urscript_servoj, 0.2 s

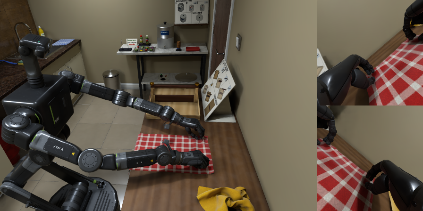R joints 68 8 -49 34 33 -20 15, 805 -114 20, 49 12 -87, 84 19 50, 9, tips 15 35 124, 24 59 125, 6 59 125, -10 40 66, -21 39 60. L joints 70 7 -58 35 26 -20 29, 802 92 22, 49 -11 -87, -84 19 -50, 11, tips 14 -34 124, 23 -60 126, 6 -59 125, -10 -40 66, -22 -39 60. Torso joints 248. Base. Camera 706 -853 833, -11 84 -54, 99 10 -4
servoj([1.1948, 0.1310, -0.8591, 0.5875, 0.5702, -0.3442, 0.2533]) # right
rq_move(230) # right
set_thumb([0.015, 0.035, 0.124]) # right
set_index([0.024, 0.059, 0.125]) # right
set_middle([0.006, 0.059, 0.125]) # right
set_ring([-0.010, 0.040, 0.066]) # right
set_little([-0.021, 0.039, 0.060]) # right
servoj([1.2205, 0.1285, -1.0047, 0.6189, 0.4586, -0.3565, 0.5068]) # left
rq_move(226) # left
set_thumb([0.014, -0.034, 0.124]) # left
set_index([0.023, -0.060, 0.126]) # left
set_middle([0.006, -0.059, 0.125]) # left
set_ring([-0.010, -0.040, 0.066]) # left
set_little([-0.022, -0.039, 0.060]) # left
set_torso([0.248])
set_base([0.000, 0.000, 0.0000])

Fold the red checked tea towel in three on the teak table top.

servoj([1.1948, 0.1304, -0.8594, 0.5856, 0.5713, -0.3427, 0.2522]) # right
rq_move(229) # right
set_thumb([0.015, 0.034, 0.124]) # right
servoj([1.2211, 0.1265, -1.0057, 0.6129, 0.4614, -0.3526, 0.5042]) # left
set_thumb([0.014, -0.033, 0.125]) # left
set_middle([0.006, -0.060, 0.125]) # left
set_little([-0.021, -0.039, 0.060]) # left
